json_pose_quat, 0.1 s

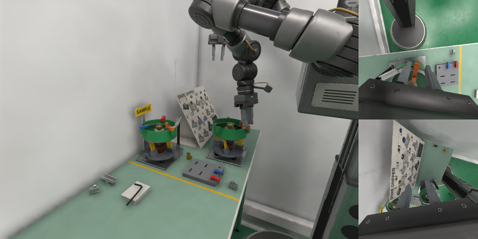R 532 -181 442, 0 0 -100, -87 -50 0, 36. L 290 78 189, -20 7 -98, 30 96 1, 35. Base. Camera 179 844 442, 47 -82 -32, -86 -51 1
{"right": {"position": [0.532, -0.181, 0.442], "rotation": [0.000, 0.866, -0.500, -0.001], "gripper": 0.036}, "left": {"position": [0.290, 0.078, 0.189], "rotation": [0.104, -0.149, -0.983, -0.019], "gripper": 0.035}, "base": [0.000, 0.000, 0.000]}

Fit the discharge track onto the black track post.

{"left": {"position": [0.313, 0.102, 0.227], "rotation": [0.084, -0.052, -0.995, -0.024]}}
